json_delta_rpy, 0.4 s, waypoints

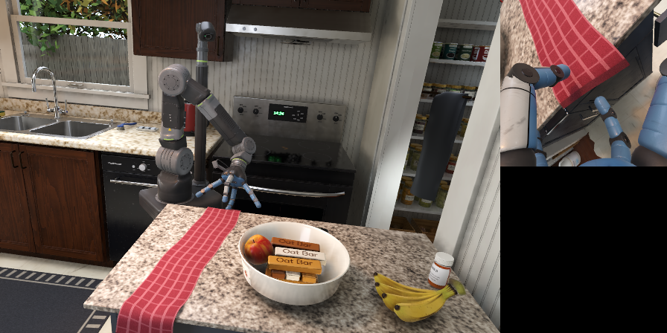R 335 49 932, 47 -62 -63, -38 50 -78, 52, tips 0 -34 147, 114 0 129, 0 34 146, -114 0 129. Camera 1206 -574 1444, -73 60 -32, 62 78 7

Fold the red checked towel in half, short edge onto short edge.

{"arm": {"position": {"x": 7.3, "y": -10.5, "z": -10.6}, "rotation": {"roll": 0.0, "pitch": 0.0, "yaw": 0.1}, "thumb": {"thumb_x": 0.0, "thumb_y": 0.3, "thumb_z": -0.4}, "index": {"index_x": 0.3, "index_y": 0.0, "index_z": -0.2}, "middle": {"middle_x": 0.1, "middle_y": 0.4, "middle_z": 0.4}, "ring": {"ring_x": -0.3, "ring_y": 0.0, "ring_z": -0.2}}}
